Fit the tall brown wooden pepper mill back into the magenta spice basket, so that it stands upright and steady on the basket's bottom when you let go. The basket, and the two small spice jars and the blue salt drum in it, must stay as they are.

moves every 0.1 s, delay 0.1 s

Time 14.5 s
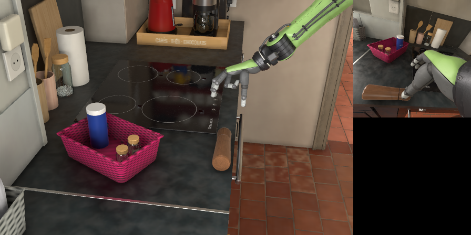C530 R538646538478593470408491539082t515499626i524595626m506596625r490540565e628558551

R498499499504493494500t500506501i500496501m500495500r500500498
R498499498504493494500t500499500i500498500m500498500r500500501
R497499497504493494500t500504500i500496500m500498500r500500499
R497500496503493494500t500496498i500502499m500503500r500500502
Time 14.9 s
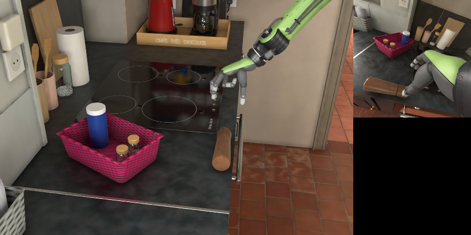C530 R538646537489596474404497528078t515500626i524593626m506593625r490540565e618550551

R497500496503494495500t500497499i500501500m500501500
R497501497503494495500t500495499i500502500
R498501497503495496500t500500499
R498501496502495496500t500499500
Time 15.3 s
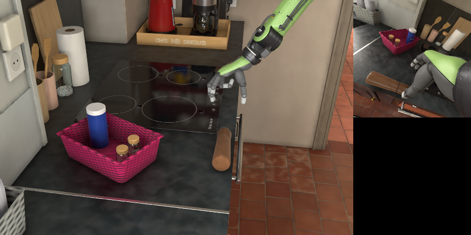C530 R537647536499597478402503520082t515497625i524594626m506594625r490540566e609544549

R498501496502496496500t500502500m500499500
R498501496502497497500t500509501i500495500m500495500r500500498
R499500497501498498500t500505501i500499500m500498500r500500499
R500500498t500511501i500495501m500495500r500500498
